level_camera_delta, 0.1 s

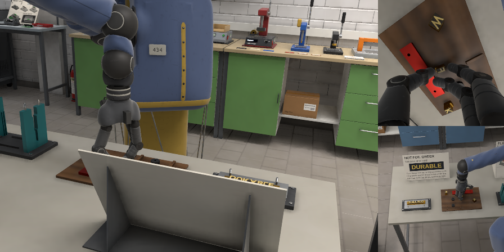R -164 440 898, 0 100 0, 79 0 62, 12, tips 0 -26 176, 15 24 178, -15 -7 164. Base. Camera 1358, 2 35 94, 100 -4 0

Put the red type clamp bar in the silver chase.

R500501500500500500501t500500500i500498500m500500501 B500500500
